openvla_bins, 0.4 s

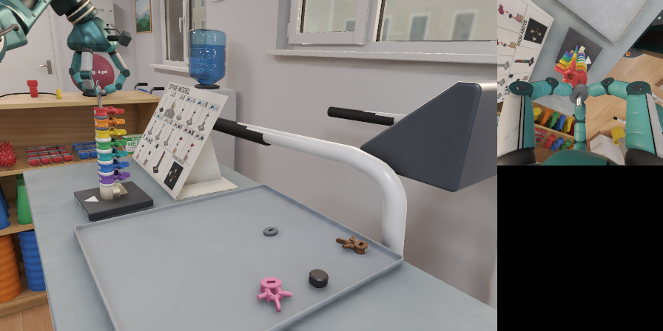R -339 -160 767, -3 95 31, -80 16 -58, 28, tips 0 -23 136, 19 11 136, -19 11 136. Base. Camera 1231, 4 -95 -31

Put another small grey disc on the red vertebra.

128 131 129 128 128 128 41 128 128 128 128 128 128 128 128 128 128 128 128
